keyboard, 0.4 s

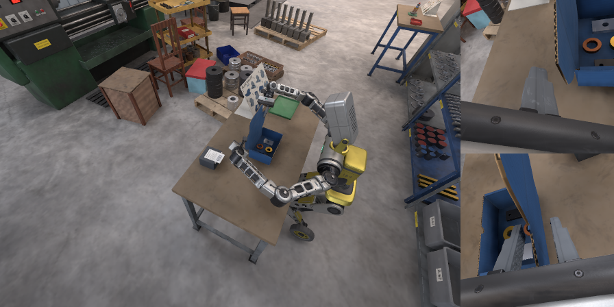R 229 879 1012, -33 57 -75, -88 10 46, 34. L 76 905 767, 14 51 85, 78 46 -41, 0. Base. Camera 1081, 1 79 61, 100 -2 0

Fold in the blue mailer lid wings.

R> s1 L> f1 w5
